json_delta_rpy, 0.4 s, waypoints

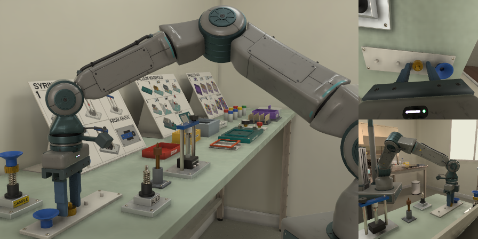R 558 -307 27, 0 -1 -100, 52 85 -1, 42. Camera 582 462 318, -32 -94 -15, -95 32 1

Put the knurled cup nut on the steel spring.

{"arm": {"position": {"x": 0.0, "y": 0.0, "z": -6.0}, "rotation": {"roll": 0.0, "pitch": 0.0, "yaw": 0.2}, "grip": 0.39}}
